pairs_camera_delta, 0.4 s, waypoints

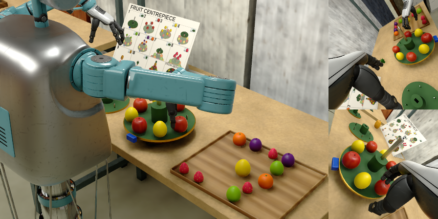R 28 30 1727, 2 86 51, -3 -51 86, 65, tips 15 7 125, 21 87 125, 4 86 125. L -226 -265 1947, 2 86 51, -98 -8 18, 96, tips 15 12 123, 21 -106 124, 4 -106 125. Base. Camera 1897, -2 -86 -51

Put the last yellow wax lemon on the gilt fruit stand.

R: position x=+127 y=+50 z=-67 rotation rx=-0.5 ry=-12.8 rz=-7.0 grip=+1 thumb thumb_x=+0 thumb_y=+0 thumb_z=+0 index index_x=+0 index_y=+0 index_z=+0 middle middle_x=+0 middle_y=+0 middle_z=+0 | L: position x=+0 y=+0 z=+0 rotation rx=+0.0 ry=+0.0 rz=+0.0 | base forward=+0 left=+0 turn_left=+0.0
